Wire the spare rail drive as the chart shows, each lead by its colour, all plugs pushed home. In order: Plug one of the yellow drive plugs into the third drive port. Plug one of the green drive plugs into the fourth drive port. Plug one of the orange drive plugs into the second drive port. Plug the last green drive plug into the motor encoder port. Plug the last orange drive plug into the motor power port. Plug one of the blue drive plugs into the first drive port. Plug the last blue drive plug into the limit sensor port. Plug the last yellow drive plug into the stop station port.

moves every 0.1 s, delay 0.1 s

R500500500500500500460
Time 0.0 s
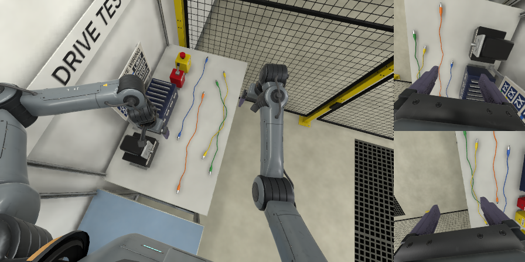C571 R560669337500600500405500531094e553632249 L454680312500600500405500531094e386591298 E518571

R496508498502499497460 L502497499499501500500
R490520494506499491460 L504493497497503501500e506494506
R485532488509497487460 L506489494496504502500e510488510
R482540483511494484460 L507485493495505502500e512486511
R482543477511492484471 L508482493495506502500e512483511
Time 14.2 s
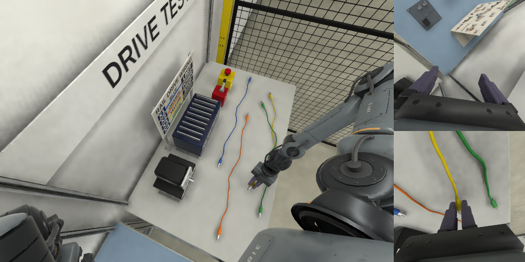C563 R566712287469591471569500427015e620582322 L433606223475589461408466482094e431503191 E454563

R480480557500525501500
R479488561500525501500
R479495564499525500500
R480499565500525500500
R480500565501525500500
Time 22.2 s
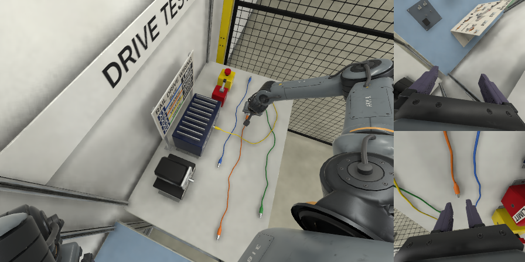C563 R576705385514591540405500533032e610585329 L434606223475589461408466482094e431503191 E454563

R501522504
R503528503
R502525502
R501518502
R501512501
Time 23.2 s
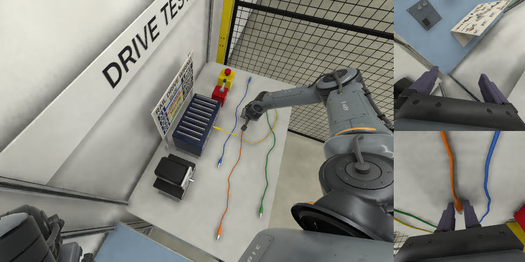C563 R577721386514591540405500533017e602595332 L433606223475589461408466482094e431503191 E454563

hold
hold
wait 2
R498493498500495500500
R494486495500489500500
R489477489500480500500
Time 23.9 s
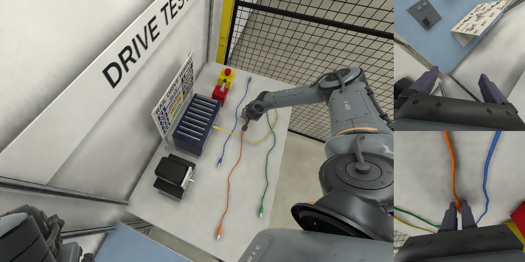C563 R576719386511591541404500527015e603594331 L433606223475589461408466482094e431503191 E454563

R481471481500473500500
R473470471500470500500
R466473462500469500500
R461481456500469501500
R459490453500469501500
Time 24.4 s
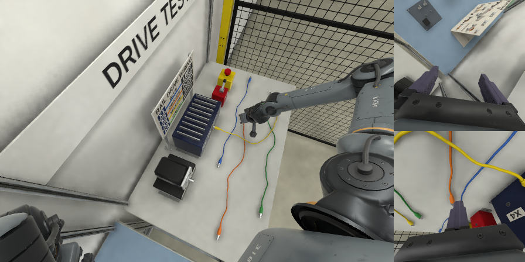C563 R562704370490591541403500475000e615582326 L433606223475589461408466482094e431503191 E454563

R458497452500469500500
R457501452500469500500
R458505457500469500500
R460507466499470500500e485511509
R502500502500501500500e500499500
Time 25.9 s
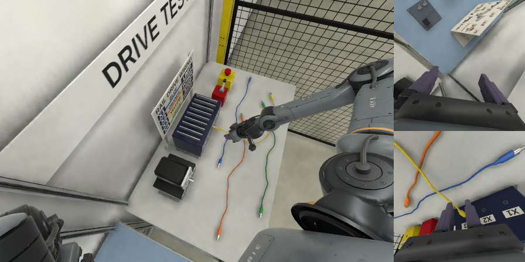C563 R542703348470591531429501430032e614584326 L433606223475589461408466482094e431502191 E454563

hold
R506500505500501500500
R515500513501504501500
R529500526502508501500
R541501537502512502500
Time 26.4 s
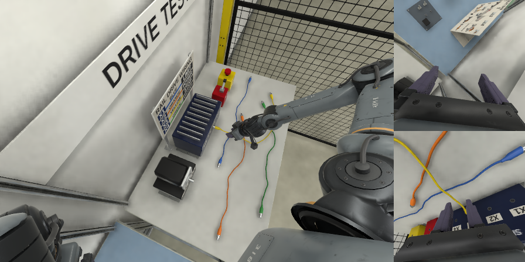C563 R546704352471590533426501433032e616583326 L433606223475589461408466482094e431502191 E454563

R548500544503514503500
R551500545503514502500
R550501545503514502500
R550501545504515502500
R551500545504515502500
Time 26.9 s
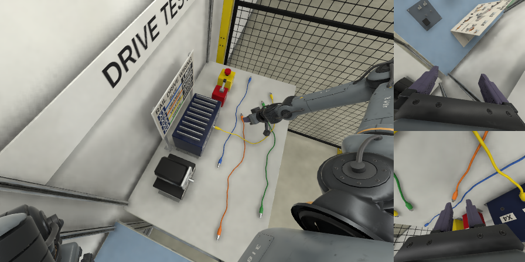C563 R573704376478587544411500455032e620578322 L433606223475589461408466482094e431502190 E454563

R552500545504515501500
R552500544504515501500
R550501542504514501500
R541501534503511500500
R527500524502508500500
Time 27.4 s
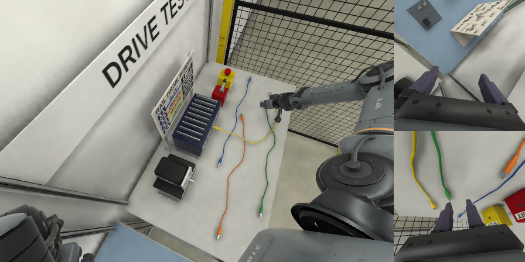C563 R602704400490583555402500481032e619581323 L434606223475589461408466482094e431502190 E454563

R514500512
R505500504501501500500
hold
hold
R499507503
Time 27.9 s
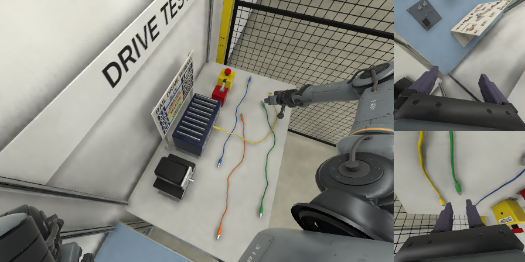C563 R607704405492582557401500486032e617584324 L433606223475589461408466482094e431502191 E454563

R499515506500499500500
R497523507500498500500
R498527508500498500500e479528507
R498524506
R498516505500499500500
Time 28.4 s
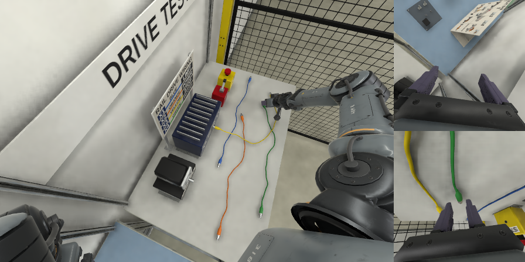C563 R607715409491582557401500484032e611594327 L433606223475589461408466482094e431502191 E454563

R501512501
R501509501500500500468
R500505501
R500503500
hold
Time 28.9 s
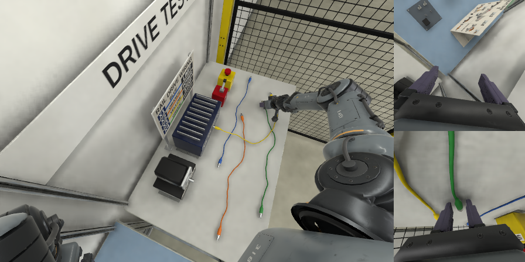C563 R606720410490582556401500483032e606601327 L433606223475589461408466482094e431503191 E454563

hold
hold
hold
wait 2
R498495499500497500500
R494488496500494500500
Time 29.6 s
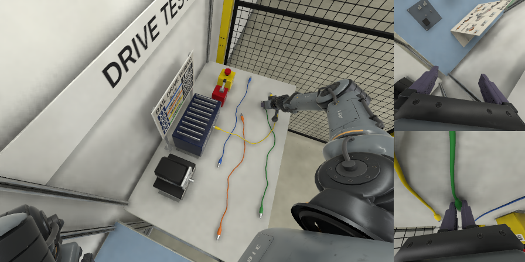C563 R606720410490582556402500482015e606602327 L433606223475589461408466482094e431503191 E454563

R489480492501489500500
R481474487500485500500
R470471480500483500500
R461472473500482500500
R454480468499481500500
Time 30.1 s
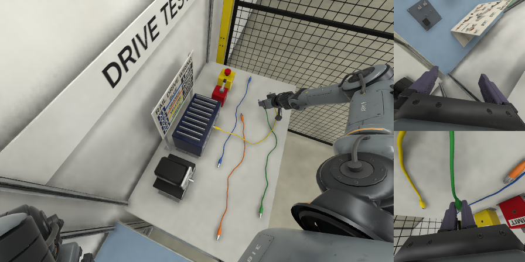C563 R595707402477582553409501458015e614588326 L434606223475589461408466482094e431503191 E454563

R450487466499481500500
R447493465500481501500
R447498463500481501500
R447500463500481500500
R448502465500482500500
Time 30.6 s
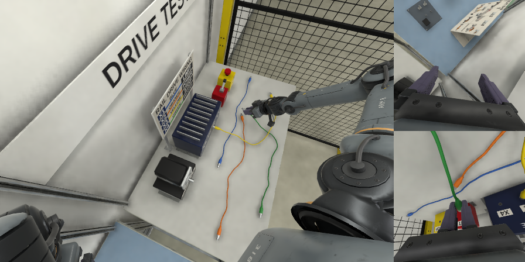C563 R567702383460582541430501429015e619580323 L433606223475589461408466482094e431503191 E454563

R451506473499482500500
R456510482499482500500
R464512494500484500500e480515512
R472514503500488500500
R481509507500493500500
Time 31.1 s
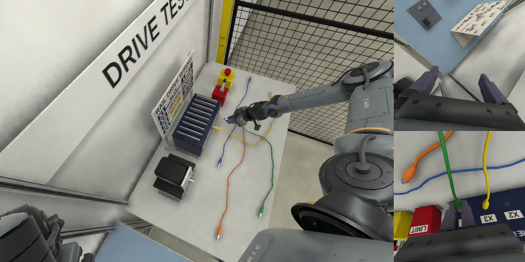C563 R543707373449582526456501410015e613586327 L433606223475589461408466482094e431503191 E454563

R490505504500497500500
R496501502
hold
hold
hold
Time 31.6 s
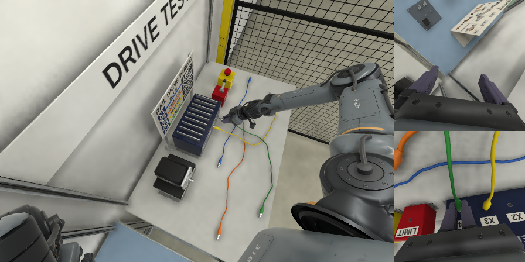C563 R539709375447582523461501408015e608589330 L433606223475589461408466482094e431503191 E454563

hold
hold
R499500500
R497500501
R495499502499500500500
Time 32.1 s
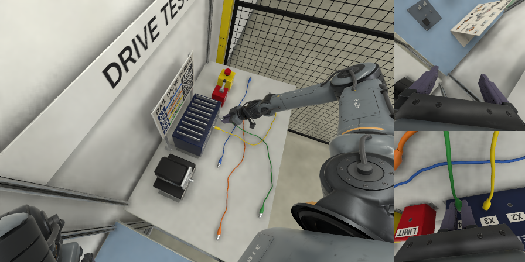C563 R539709375448582523460501408015e608589330 L434606223475589461408466482094e431503191 E454563

R494499502
R494500502
R494500502
R495499503
R495499503
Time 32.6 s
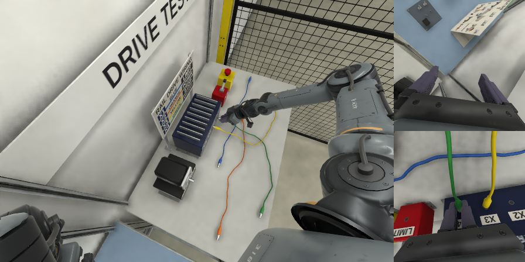C563 R536709376448582523460500408015e606590330 L433606223475589461408466482094e431503191 E454563

R493500502
R492499503
R491499503
R490499503
R489500504
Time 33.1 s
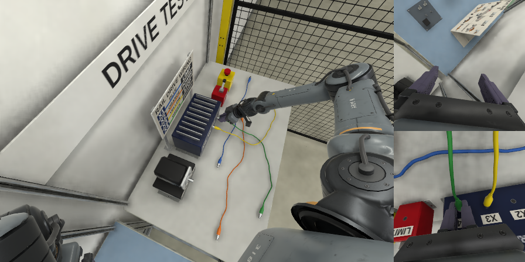C563 R534709376448583522460500408015e605591331 L434606223475589461407466482094e431503191 E454563

R487500505
R486499505
R486499505
R484499505
R497499501500500501500
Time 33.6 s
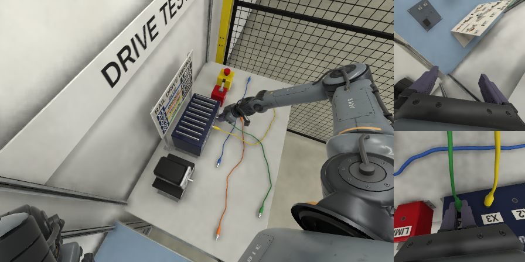C563 R533709377449584522461500408015e603591332 L434607223476589461407467482094e430503191 E454563

R496499501501500502500
R496499501
hold
hold
hold
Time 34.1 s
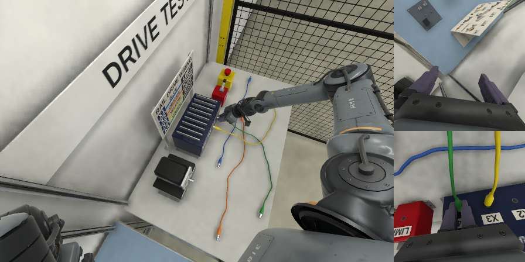C563 R533709377449583522460500408015e604591331 L434606223475589461408466482094e431503191 E454563

R498499499501500503500
R501499498
hold
R501499498
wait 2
R500499498500499500517
R500499499
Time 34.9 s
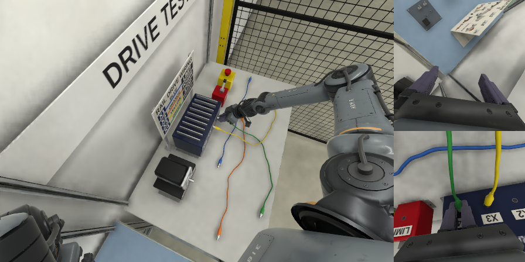C563 R534709377448582523460500408015e605591331 L433606223475589461408466482094e431503191 E454563

hold
R499499499
hold
R499499500
R502495499
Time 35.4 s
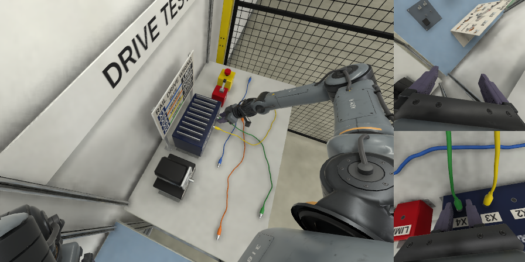C563 R533709377447582523461500408032e605591331 L433606223475589461408466482094e431503191 E454563

R506491497
R513486496500503500500
R519483495499507499500
R522488496498514498500
R523494498498521498500
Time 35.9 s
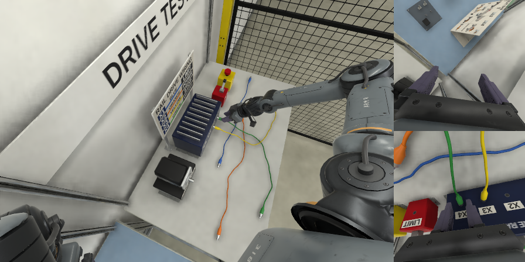C563 R540702375450583526453500412032e611586329 L434606223475589461408466482094e431503191 E454563

R524499499498526497500
R525502501497528497500
R525503505497529497500
R526503509497529497500
R527503510496528498500
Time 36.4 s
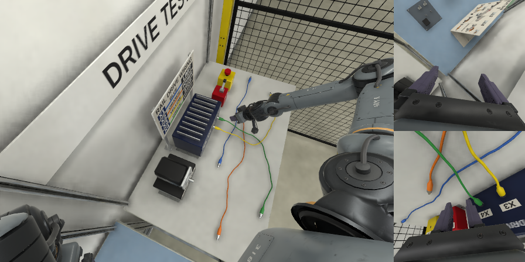C563 R553702376473587542416500446032e615582326 L433606223475589461408466482094e431503191 E454563

R527504510496528498500
R526503511496528498500
R524503510496526499500
R517502507497519500500
R511501504498512499500
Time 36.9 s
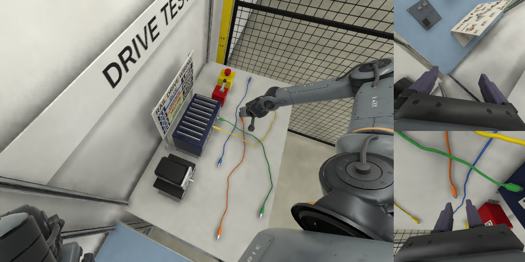C563 R567704381497590543400499495032e614583327 L433606223475589461408466482094e431503191 E454563

R505500502499506499500
R501500501500502500500
hold
hold
hold
R500508502500498500500
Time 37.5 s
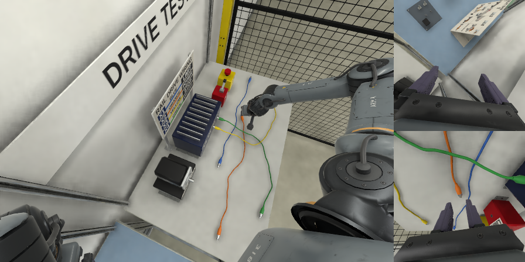C563 R569704382501591542400500503032e613584327 L433606223475589461408466482094e431503191 E454563

R500516504500496500500
R499524506500495500500
R499528507501495500500e484515507
R499525505501496500500
R499517503500498500500
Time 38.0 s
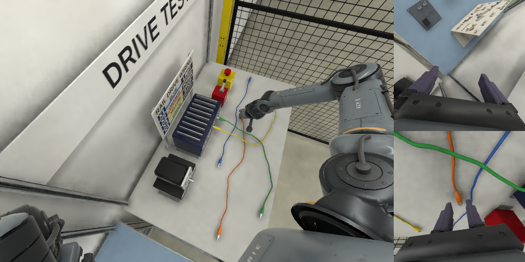C563 R569716384498591542400500495032e608589330 L433606223475589461408466482094e431503191 E454563

R501512501
R499508501500500500468
R500505500
R500503500
hold
